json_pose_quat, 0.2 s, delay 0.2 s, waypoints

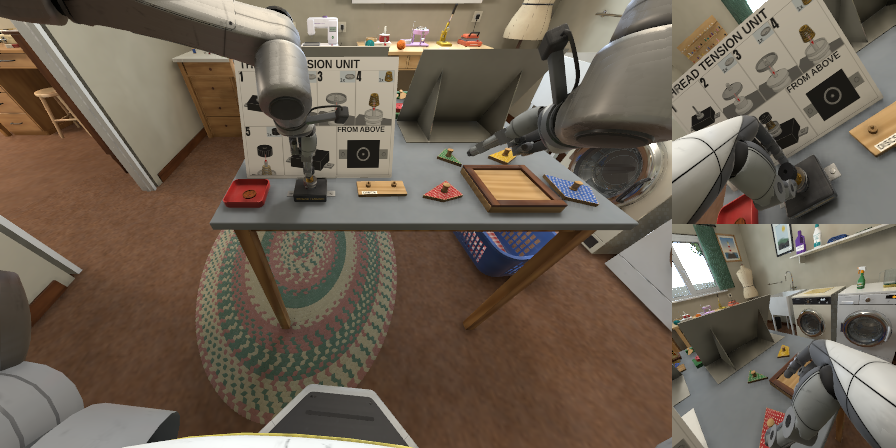R 565 -260 980, 61 35 -71, 49 -87 -1, 50, tips 11 5 134, 16 97 136, 6 47 80, -11 43 71. L 606 110 881, 0 0 -100, -99 -14 0, 11, tips 16 -32 134, 16 -71 135, 7 -48 68, -11 -47 60. Base. Head 5 46. Camera 135 5 1180, 69 6 -72, 8 -100 0
{"right": {"position": [0.565, -0.260, 0.980], "rotation": [0.099, -0.895, -0.232, -0.369], "gripper": 0.050, "thumb": [0.011, 0.005, 0.134], "index": [0.016, 0.097, 0.136], "middle": [0.006, 0.047, 0.080], "ring": [-0.011, 0.043, 0.071]}, "left": {"position": [0.606, 0.110, 0.881], "rotation": [0.001, -0.757, 0.654, 0.000], "gripper": 0.011, "thumb": [0.016, -0.032, 0.134], "index": [0.016, -0.071, 0.135], "middle": [0.007, -0.048, 0.068], "ring": [-0.011, -0.047, 0.060]}, "base": [0.000, 0.000, 0.000], "head": [0.080, 0.800]}

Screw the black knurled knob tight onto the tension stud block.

{"right": {"position": [0.565, -0.260, 0.979], "rotation": [0.098, -0.895, -0.234, -0.367]}, "left": {"position": [0.605, 0.111, 0.881], "rotation": [0.001, -0.836, 0.548, 0.001], "gripper": 0.014, "thumb": [0.015, -0.030, 0.134], "index": [0.016, -0.073, 0.135], "middle": [0.007, -0.048, 0.067]}, "head": [0.068, 0.800]}
